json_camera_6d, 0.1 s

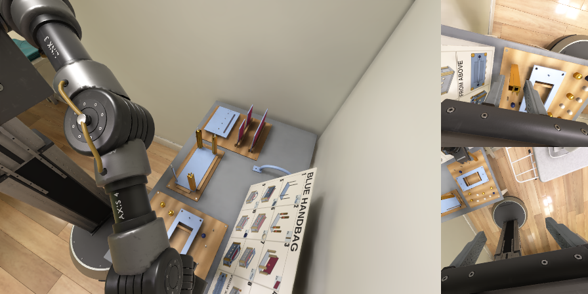R -404 118 173, -2 57 82, -53 68 -50, 110. L -90 351 522, -2 58 82, -90 -37 23, 36. Camera 735, 2 -57 -82
{"right": {"position": [-0.404, 0.118, 0.173], "rotation": [0.845, 0.448, -0.292, -0.534, 0.685, -0.496], "gripper": 0.110}, "left": {"position": [-0.090, 0.351, 0.522], "rotation": [-0.432, 0.731, -0.528, -0.901, -0.366, 0.231], "gripper": 0.036}}

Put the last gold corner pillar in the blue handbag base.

{"right": {"position": [-0.404, 0.118, 0.174], "rotation": [0.845, 0.448, -0.292, -0.534, 0.685, -0.496], "gripper": 0.110}, "left": {"position": [-0.090, 0.355, 0.527], "rotation": [-0.432, 0.731, -0.528, -0.902, -0.364, 0.233], "gripper": 0.036}}
